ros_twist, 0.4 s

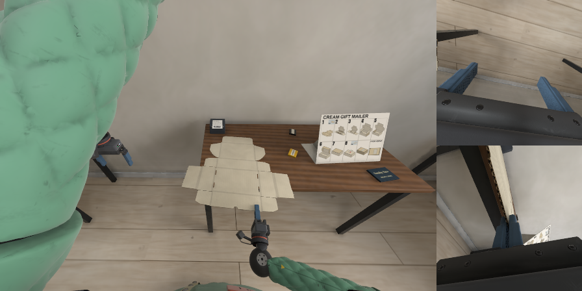R 469 -187 2, 99 -11 0, 0 0 100, 2. L 582 455 204, 0 0 -100, 0 100 0, 110. Base. Head 0 41. Camera 144 -3 697, 75 0 -66, 0 -100 0

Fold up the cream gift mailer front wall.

right_twist: {linear: {x: 0.002, y: 0.076, z: 0.003}, angular: {x: 0.00, y: 0.01, z: 0.21}}
right_gripper: {position: 0.000}
left_twist: {linear: {x: 0.000, y: 0.000, z: 0.000}, angular: {x: 0.00, y: 0.00, z: 0.00}}
left_gripper: {position: 0.110}
cmd_vel: {linear: {x: 0.000, y: 0.000}, angular: {z: 0.000}}
head: {pan: 0.00, tilt: 0.00}
